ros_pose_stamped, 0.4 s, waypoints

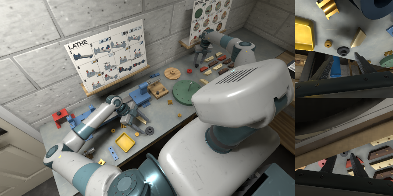R 617 -701 51, 0 0 -100, -48 -88 0, 49. L 383 -1 60, -49 -42 -77, 65 -76 0, 80. Base. Camera 48 221 926, 47 -33 -82, -56 -83 1
right_pose: {position: {x: 0.6172, y: -0.7013, z: 0.0511}, orientation: {x: -0.968, y: 0.249, z: 0.003, w: 0.002}}
right_gripper: {position: 0.0489}
left_pose: {position: {x: 0.3831, y: -0.0009, z: 0.0599}, orientation: {x: 0.882, y: 0.325, z: -0.321, w: 0.119}}
left_gripper: {position: 0.0801}
base: {forward: 0.0000, left: 0.0000, turn_left: 0.000}

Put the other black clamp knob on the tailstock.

right_pose: {position: {x: 0.6188, y: -0.7024, z: 0.0391}, orientation: {x: -0.968, y: 0.251, z: 0.002, w: 0.002}}
left_pose: {position: {x: 0.3837, y: -0.0003, z: 0.0595}, orientation: {x: 0.882, y: 0.325, z: -0.321, w: 0.119}}
left_gripper: {position: 0.0810}
base: {forward: 0.0003, left: 0.0005, turn_left: -0.001}
